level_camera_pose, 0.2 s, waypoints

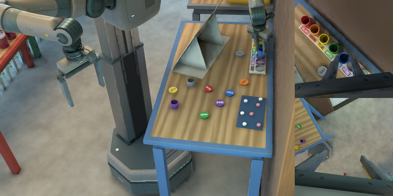R -322 898 1040, 0 100 0, -74 0 -68, 128. L 481 1297 1734, 18 97 15, 62 1 -79, 39. Base. Camera 1356, -8 67 74, 99 11 0
R420724510500600500426500432128 L620824683518597515562501421039 B500500500

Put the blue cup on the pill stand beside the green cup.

L620828684519597515562500421029
